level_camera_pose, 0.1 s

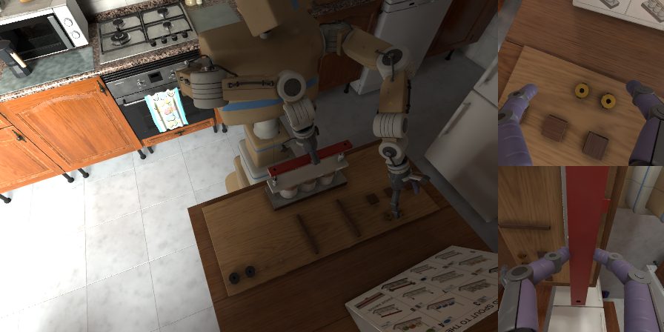R 149 743 545, 24 97 9, -36 0 93, 24, tips 0 -20 146, 0 20 146. L 471 875 433, 37 85 -38, -72 0 -70, 109, tips 0 64 146, 0 -62 147. Base. Camera 963, -6 82 57, 100 7 0
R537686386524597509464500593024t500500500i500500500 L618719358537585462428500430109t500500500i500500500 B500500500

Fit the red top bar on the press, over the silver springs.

R537687387524597509464500593009t500521491i500469485
